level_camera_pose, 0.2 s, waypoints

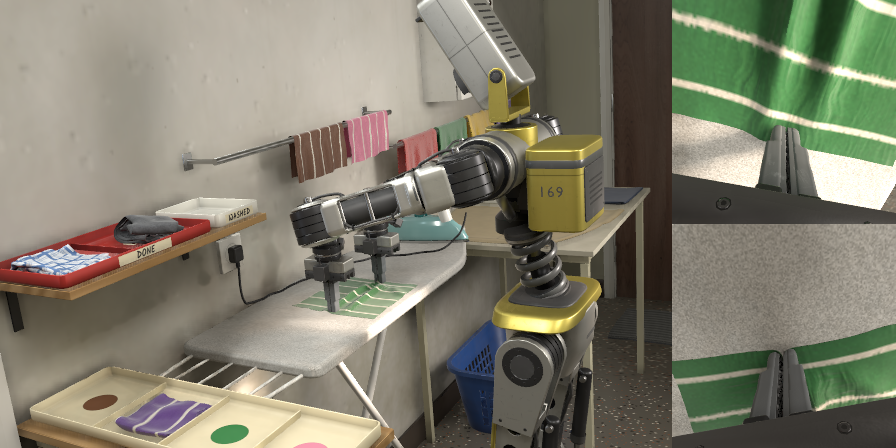R 52 620 1905, 0 100 0, 84 0 -54, 2. L -69 617 1717, 0 100 0, 84 0 -54, 1. Base. Camera 1513, -2 24 97, 99 10 0
R513655726500600500584500446002 L483654679500600500584500446001 B500500500

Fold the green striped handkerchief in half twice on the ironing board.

R513653726501600500584499446000 L483651679500600500585500447008
